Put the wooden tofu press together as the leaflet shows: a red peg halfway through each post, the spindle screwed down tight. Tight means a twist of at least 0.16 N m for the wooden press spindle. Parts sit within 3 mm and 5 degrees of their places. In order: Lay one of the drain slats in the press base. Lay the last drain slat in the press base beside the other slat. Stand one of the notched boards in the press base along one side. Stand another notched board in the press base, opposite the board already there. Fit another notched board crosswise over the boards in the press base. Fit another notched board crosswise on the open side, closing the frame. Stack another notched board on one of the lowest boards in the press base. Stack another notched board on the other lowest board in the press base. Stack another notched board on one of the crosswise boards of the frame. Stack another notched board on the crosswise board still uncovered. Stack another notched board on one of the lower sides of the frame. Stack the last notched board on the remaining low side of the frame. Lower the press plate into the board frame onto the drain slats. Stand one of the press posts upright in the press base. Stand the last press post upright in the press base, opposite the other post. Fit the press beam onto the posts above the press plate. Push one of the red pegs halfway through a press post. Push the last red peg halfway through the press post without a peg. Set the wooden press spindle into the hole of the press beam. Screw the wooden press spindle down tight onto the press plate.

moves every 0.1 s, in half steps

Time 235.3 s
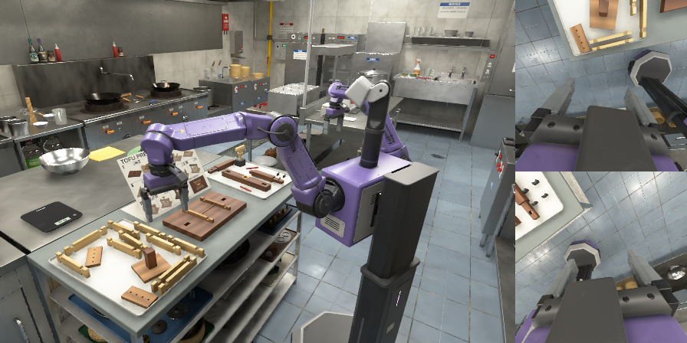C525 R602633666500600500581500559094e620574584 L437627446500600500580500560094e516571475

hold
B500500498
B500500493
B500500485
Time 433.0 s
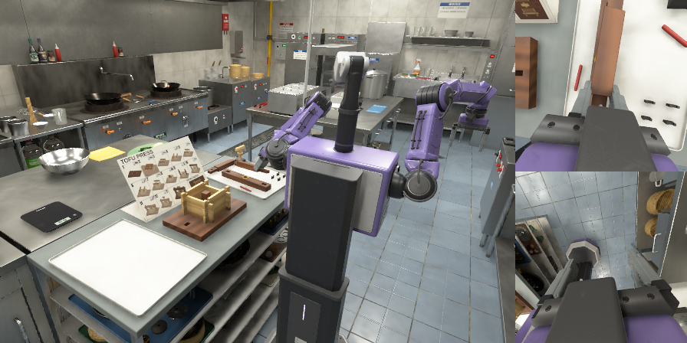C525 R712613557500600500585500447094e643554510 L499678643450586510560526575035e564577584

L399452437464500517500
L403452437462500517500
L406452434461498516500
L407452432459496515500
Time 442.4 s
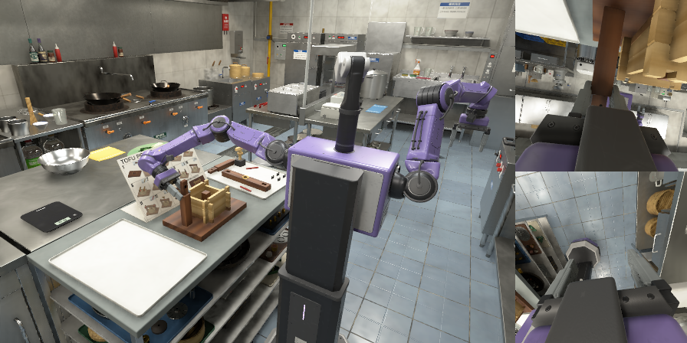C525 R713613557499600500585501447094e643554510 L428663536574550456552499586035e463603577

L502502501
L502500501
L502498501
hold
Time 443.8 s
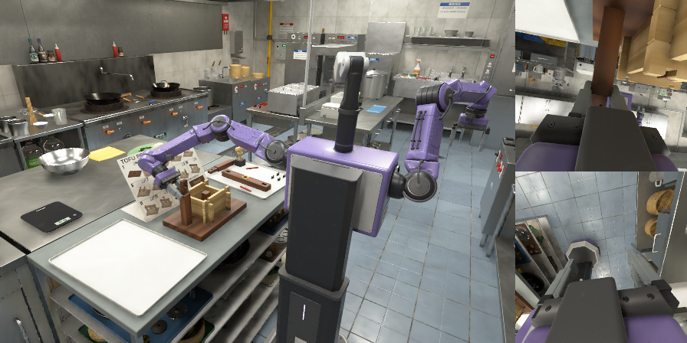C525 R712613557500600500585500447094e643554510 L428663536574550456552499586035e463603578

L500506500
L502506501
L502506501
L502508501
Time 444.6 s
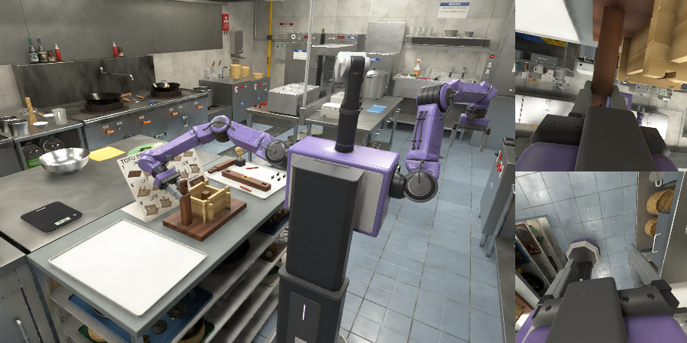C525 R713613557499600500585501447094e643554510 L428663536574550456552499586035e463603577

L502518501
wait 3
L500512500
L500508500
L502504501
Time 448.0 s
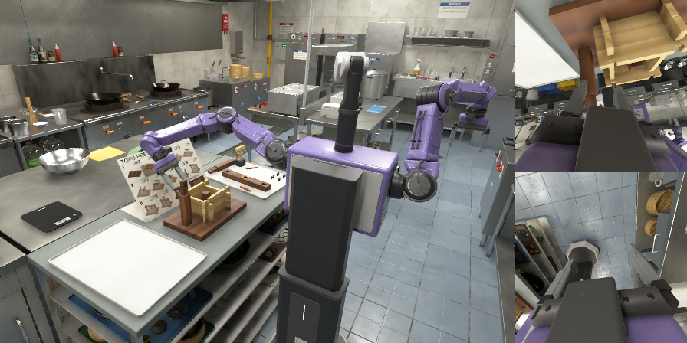C525 R712613557500600500585500447094e643554510 L420659553556577470573471562050e469595582

L504492541532520507500
L505492545531520509500
L507492549530520511500
L510494554530522511500
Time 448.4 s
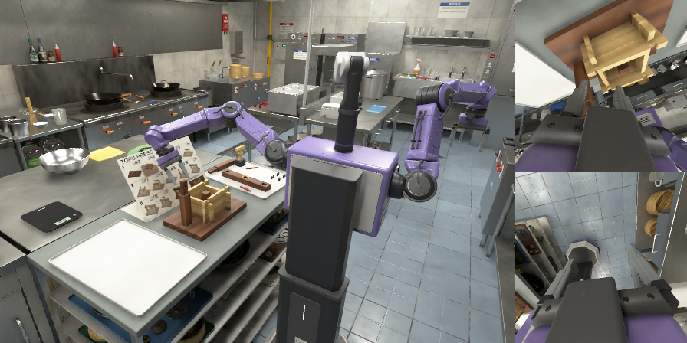C525 R712613557500600500585500447094e643554510 L421657561548585479582465546050e474590585

L510494559528522512500
L512494564524522515500
L513492566523522517500
L516492570521522518500
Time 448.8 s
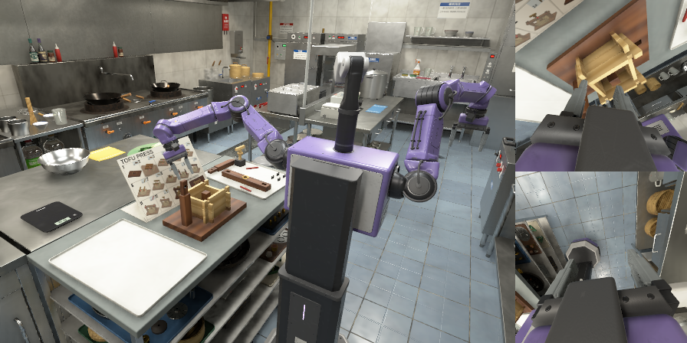C525 R712613557500600500585500447094e643554510 L423656572538592486590467529050e482584589

L517490572518522519500
L517492572516522518500
L517494572516522520500
L517496572516524520500
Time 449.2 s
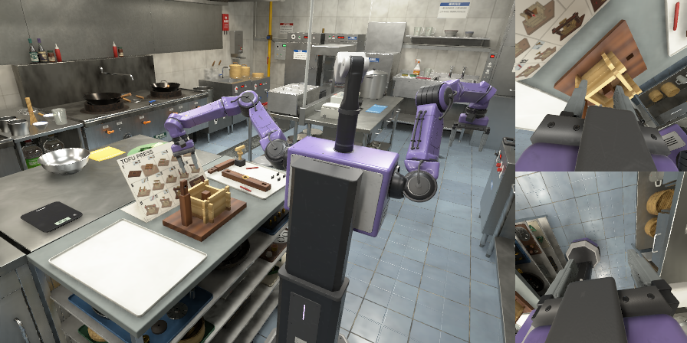C525 R712613557500600500585500447094e643554510 L426655585525596491596476513050e491580593

L518496571516524520500
L518494569517526520500
L517494566517526520500e556492515
L515494561518526519500e553494514
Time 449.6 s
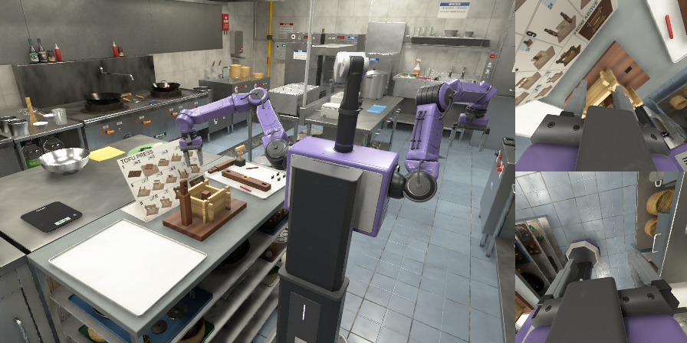C525 R712613557500600500585500447094e643554510 L429654597512599498599488495050e502577596

L515496556519524517500e545494511
L512494549518522514500
L511494540514518513500
L508496527509512508500
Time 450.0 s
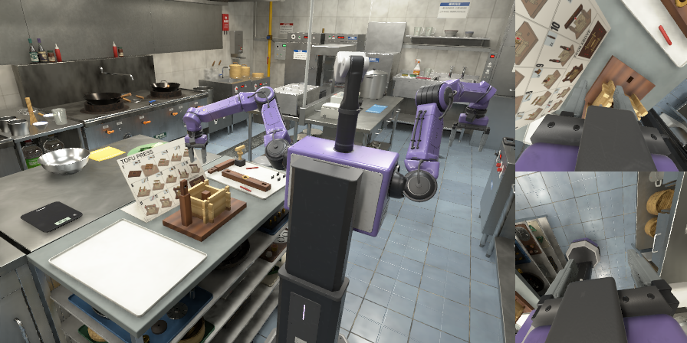C525 R712613557500600500585500447094e643554510 L431653606503600507598498482050e509576597

L503498519507508505500
hold
L500500504502502501500
hold
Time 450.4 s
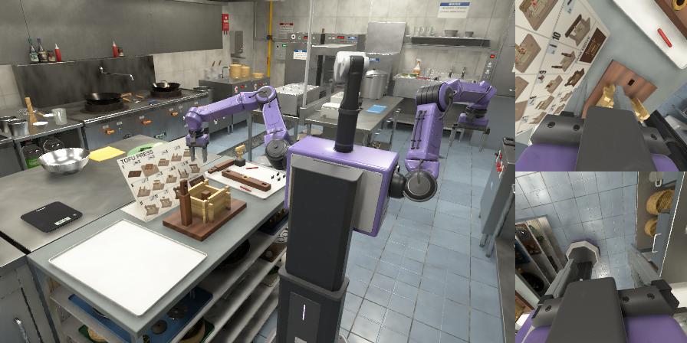C525 R712613557500600500585500447094e643554510 L431653608502600509598500479050e511575597

hold
hold
B503500500
B512500500
B524500500
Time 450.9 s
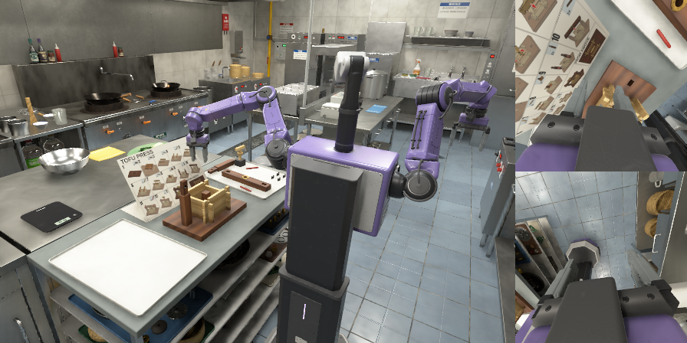C525 R713612558500600501585500447094e644554512 L432653609502600509598500479050e512575599

B537500500
B548500500
B556500500
B561500501
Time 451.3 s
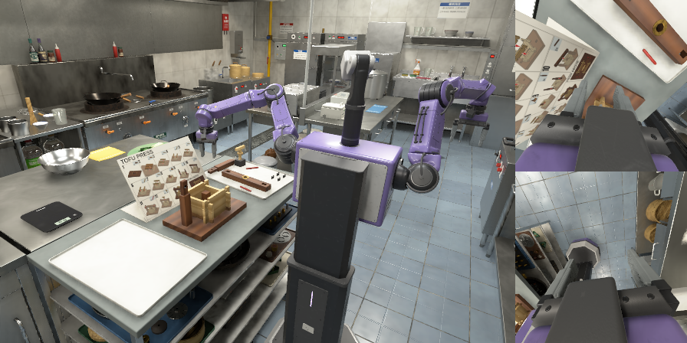C525 R723613575500600500585500447094e653554528 L442653626502600509598500479050e522575615

B565500501
B565500500
B562500500
B556500500
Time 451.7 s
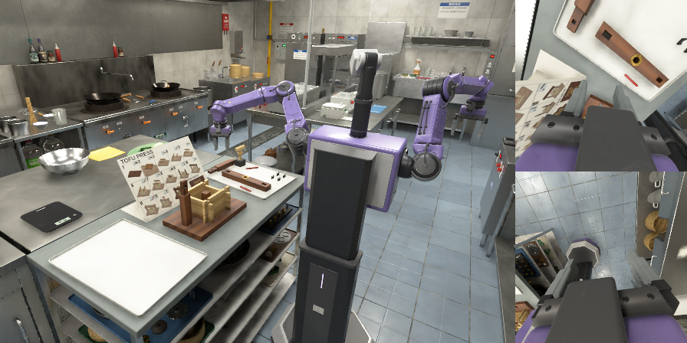C525 R737613599500600500585500447094e667554551 L456653649502600509598500479050e536575638

B549500500
B538500500
B526500500
B513500500
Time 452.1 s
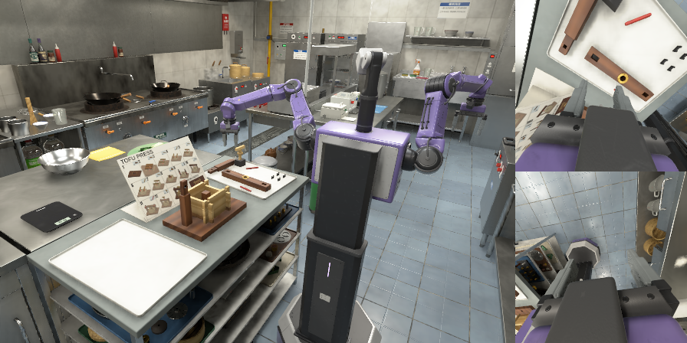C525 R746613613499600500585500447094e676554565 L465653663502600508598500479050e544575653

hold
hold
hold
hold
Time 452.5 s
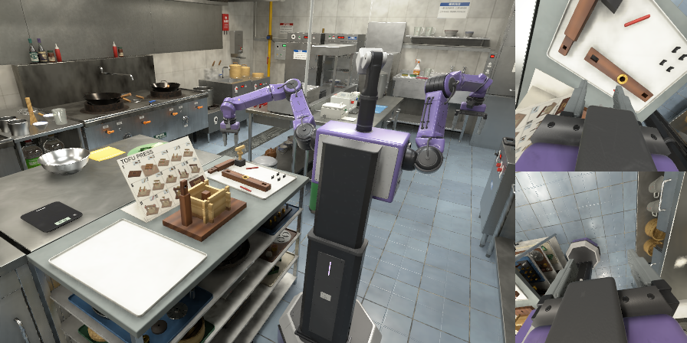C525 R746613613500600500585500447094e677554566 L465653663502600509598500479050e545575653

hold
L498504506500502500500
L492508509503504499500
L484516517508508497500
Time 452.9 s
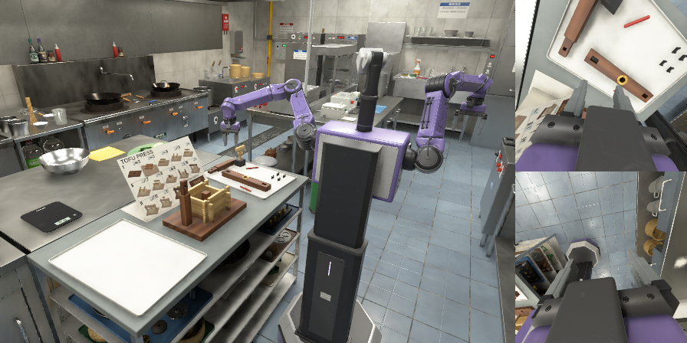C525 R747613614500600500585500447094e677554566 L465654665502600509598500478050e544575653

L479524528511512494500
L469536541516516494500
L462544553518520493500
L455554564524524491500e414536487
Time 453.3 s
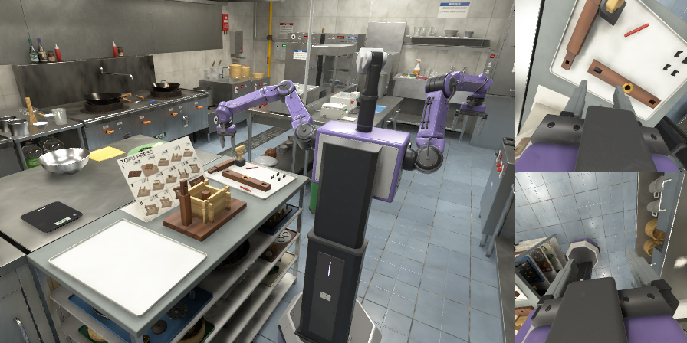C525 R747613613500600500585500447094e677554566 L460659671507598517595498470050e535577652

L450558570524526489500
L450564570526526489500
L454564567525524491500
L460564559524522491500
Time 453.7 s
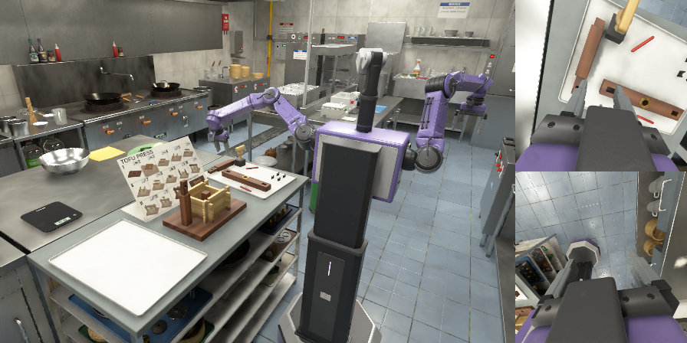C525 R746613613500600500585500447094e677554566 L452670683518594529589497454050e518587648

L467562551521522492500
L474560541520520493500
L480558531518516494500
L487548520515512496500
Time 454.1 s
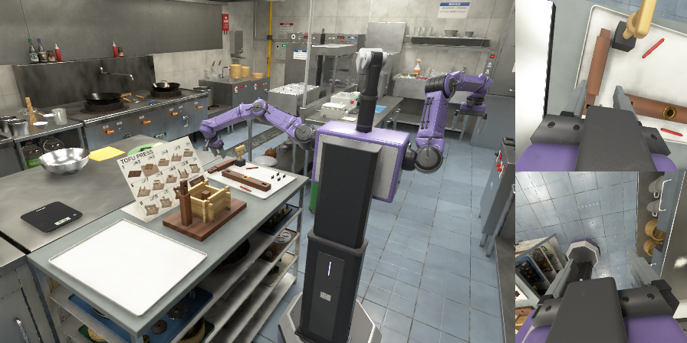C525 R746613613500600500585500447094e677554566 L447679690526590536583498444050e505600643

L492538514510508498500
L496526509507506499500
L498518506504504500500
hold
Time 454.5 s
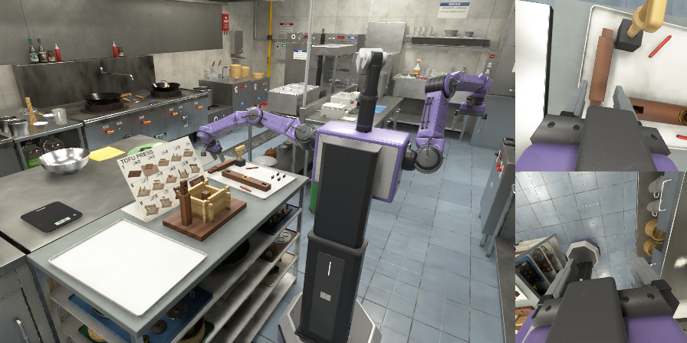C525 R746613613500600500585500447094e677554566 L446686693530587539580500440050e500607639

L499504502
hold
hold
hold
L498502499
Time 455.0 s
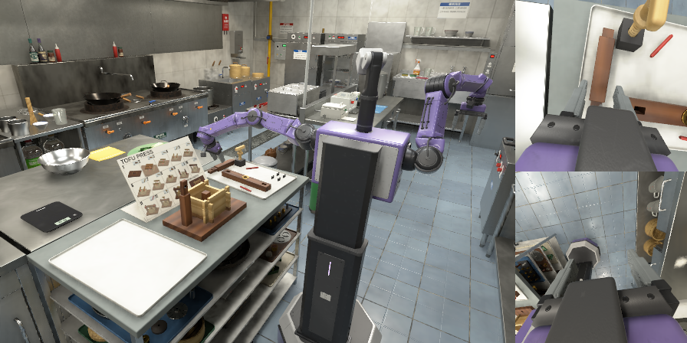C525 R746613613500600500585500447094e677554566 L446687693530587540579500439050e500608639

L498506499
L498512499
L498518499
L499524502
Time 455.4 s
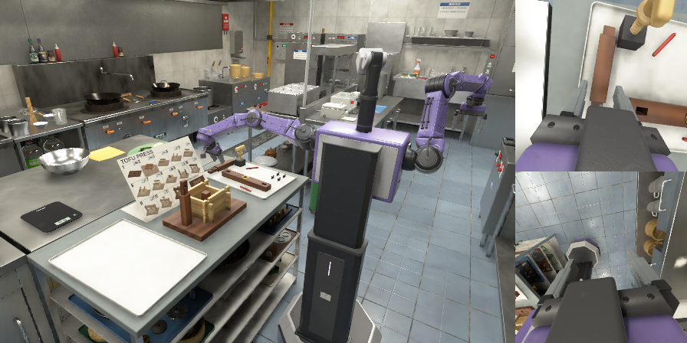C525 R746613613500600500585500447094e677554566 L445689693530587540579500439050e499609638

L500528500
L500530500
L500528500
L500528500
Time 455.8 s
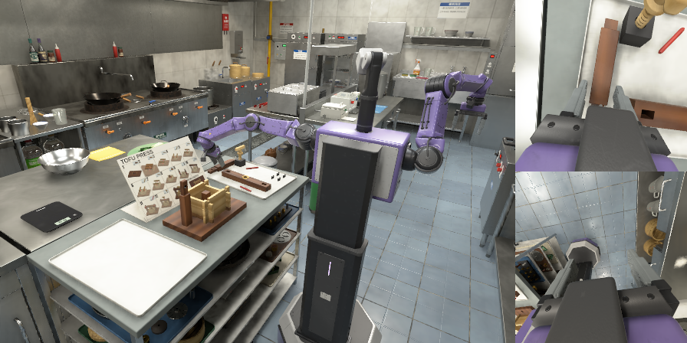C525 R746613613500600500585500447094e677554566 L445695693530587540579500439050e498613637

L500524500503500499500
L500518500
L500510500
hold
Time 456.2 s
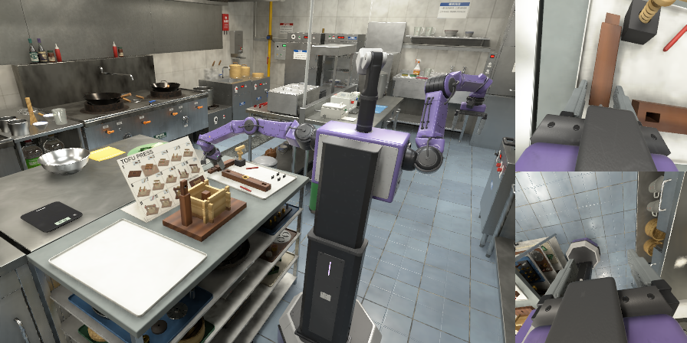C525 R746613613500600500585500447094e677554566 L445698693531586541579500439050e496616635

hold
L500500500
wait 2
L500500500500500500460
L500500500499500502460
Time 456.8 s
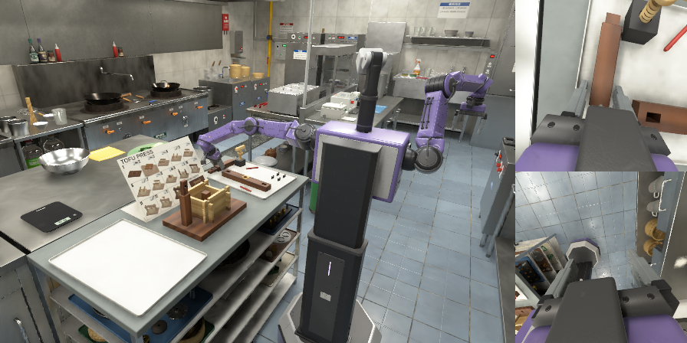C525 R746613613500600500585500447094e677554566 L445698693531586541579500439035e496617635

L500500500499500502460
L500500500500500500490
L500500500500500500490
L500500500500500500490
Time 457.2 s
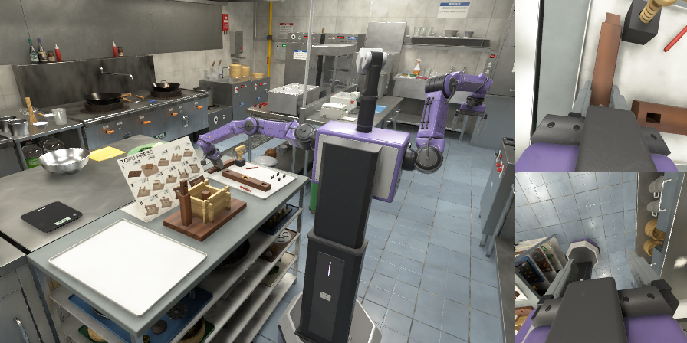C525 R746613613500600500585500447094e677554566 L445698693530586541580501439035e496617635

hold
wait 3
L500494500
L500488500
L502476501
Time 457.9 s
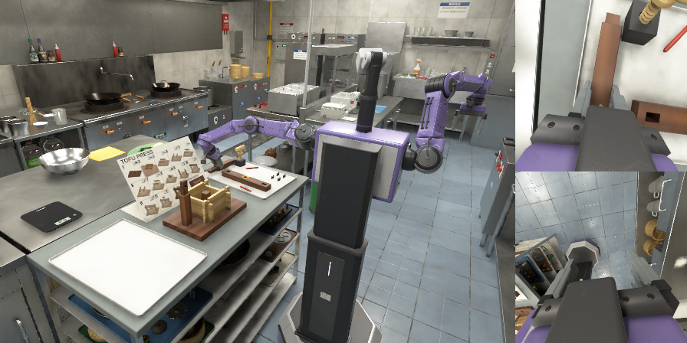C525 R746613614500600500585500447094e677554566 L445697693530586541580501439035e497616635

L503468499498500499500
L504456495496496500500
L504446491492492499500
L503444482487488499500
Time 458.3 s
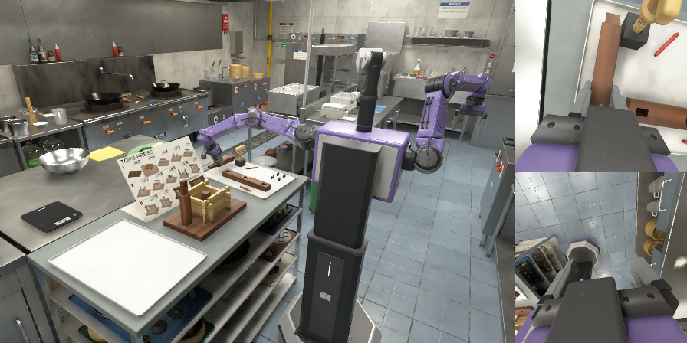C525 R746613614500600500585500447094e677554566 L446689692529587539581499442035e500609639

L505446474483484499500
L506452466478480499500
L507454459475476498500
L507454457473474497500e537460525
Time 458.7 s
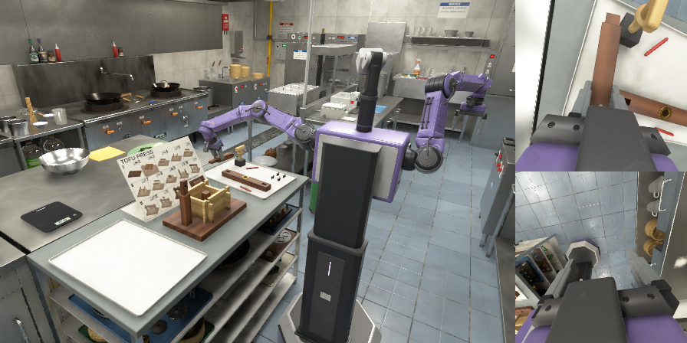C525 R746613613500600500585500447094e677554566 L446682687525591532587493452035e505600643

L508456456471472496500
L510458452471472496500
L510460450471474496500
L509460447472474495500
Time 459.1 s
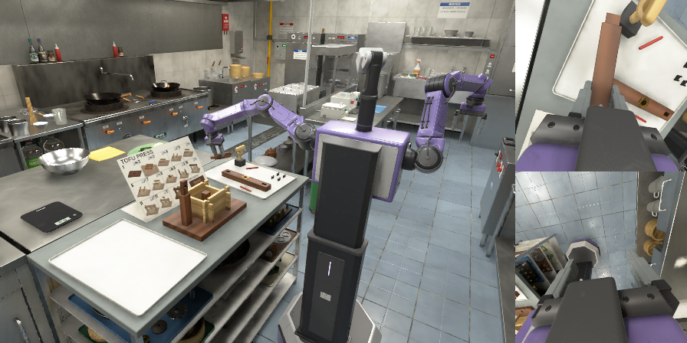C525 R746613614500600500585500447094e677553566 L448673678523596519594483471035e511594647

L511458444470474494500
L509458439471474492500
L509458434471476492500
L509462428470476489500
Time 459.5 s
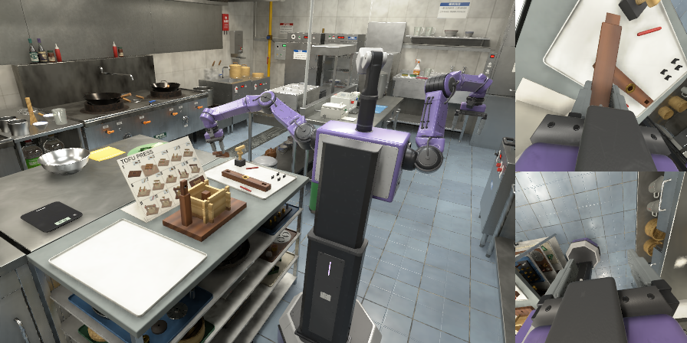C525 R746613614500600500585500447094e677553566 L449667669524597507596477488035e514589647

L511464422470478489500
L511468413469478487500
L509470408469480487500
L508474405467480486500e486504492
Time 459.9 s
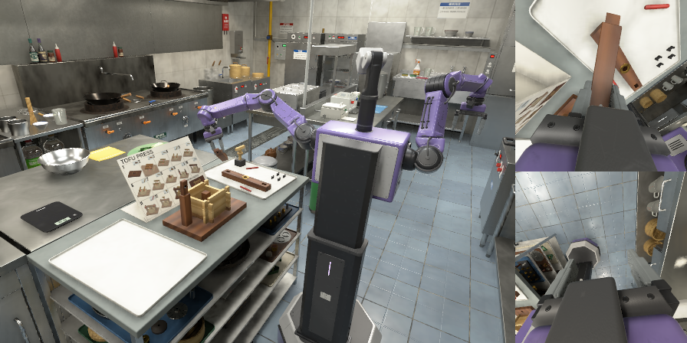C525 R746613613500600500585500447094e677553566 L451661655531595493595469506035e514587646

L507478403467480486500e486510492
L507486403467482486500
L509492404467482486500
L508494410466482488500
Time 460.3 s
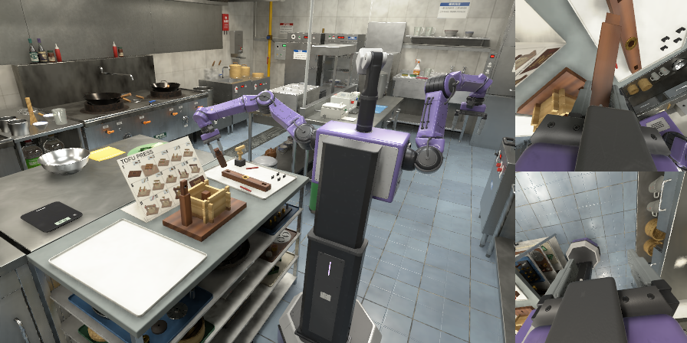C525 R746613613500600500585500447094e677554566 L452658636542588477590464526035e511589644

L506496414467482490500
L507496418467482490500
L508498421469480491500
L511498424466480492500
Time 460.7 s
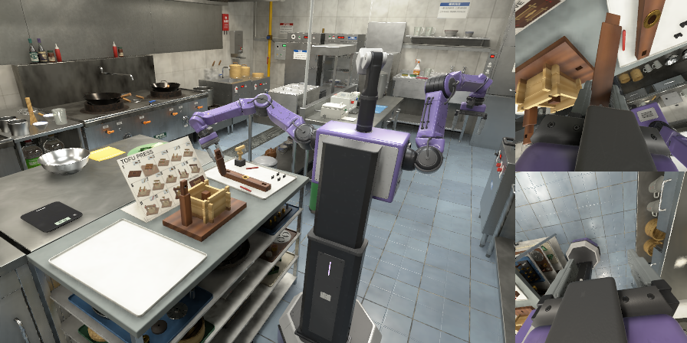C525 R746613613500600500585500447094e677554566 L454658621550580466584466543035e508592643

L514500428467478495500
L513500429467478495500
L513500434467478495500
L511500437467478497500
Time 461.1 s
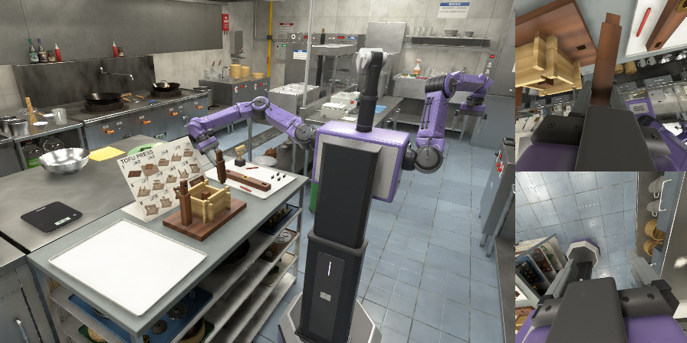C525 R746613613500600500585500447094e677554566 L456658609558570458575474560035e505595641

L510500441467476497500
L511500444468476497500
L512500446468476497500
L513500449470476498500
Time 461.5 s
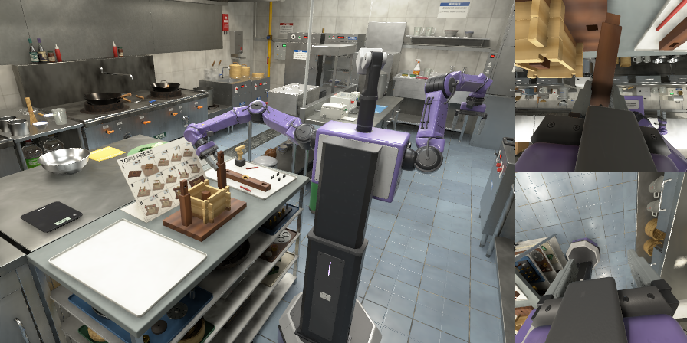C525 R746613613500600500585500447094e677554566 L457658600564562455566484573035e501600639

L512498453470476498500
L508498460475480498500
L508500466479484498500
L507502475486488498500
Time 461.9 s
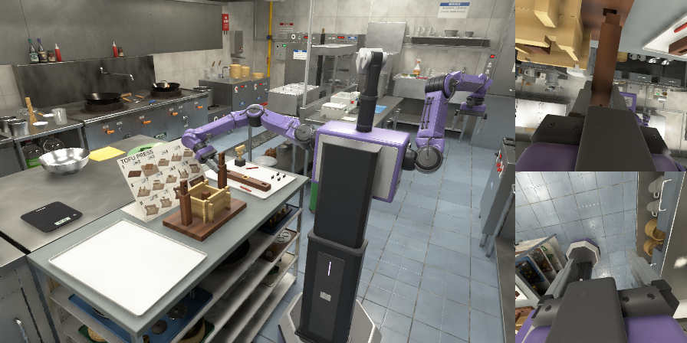C525 R746613613500600500585500447094e677554566 L459659592571553454555497583035e498604636

L505500483490492498500
L504498491494496499500
L502498496
hold
hold
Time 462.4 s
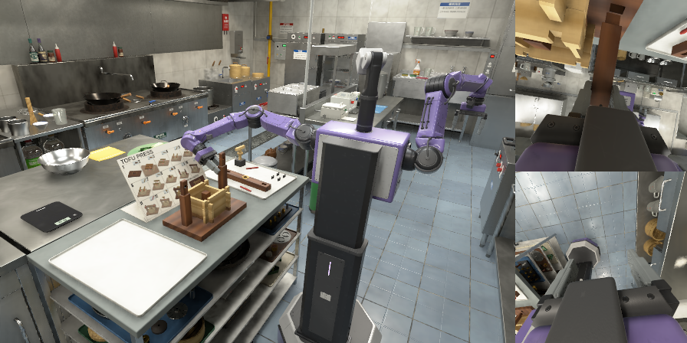C525 R746613613500600500585500447094e677554566 L460659590573551454553500585035e498605635

L500500500
L502502501500498500500
L504504502
L504508502
L505510504498498499500
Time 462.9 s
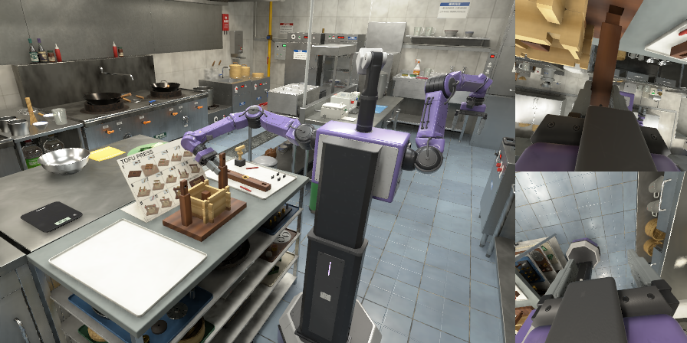C525 R746613613500600500585500447094e677554566 L460660591573551455552500585035e497605635

L504510502
L504508502
hold
hold
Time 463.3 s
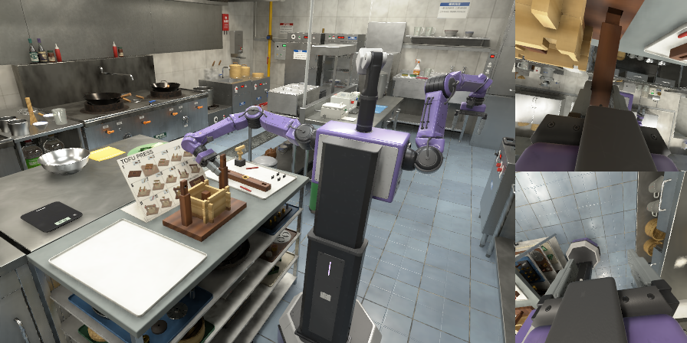C525 R746613613500600500585500447094e677554566 L461661591574551455552501586035e497605635

L500500500
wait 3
L499500502
L499502502
L498502504
L498502504
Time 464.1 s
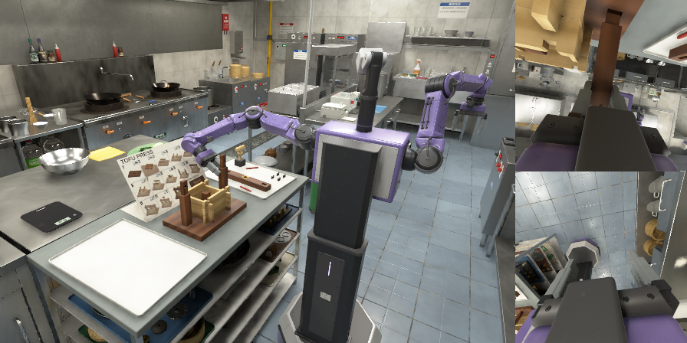C525 R746613613500600500585500447094e677554566 L460662591574551455552501586035e497606635

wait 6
L501498498
hold
hold
hold
L500500500
L500502500
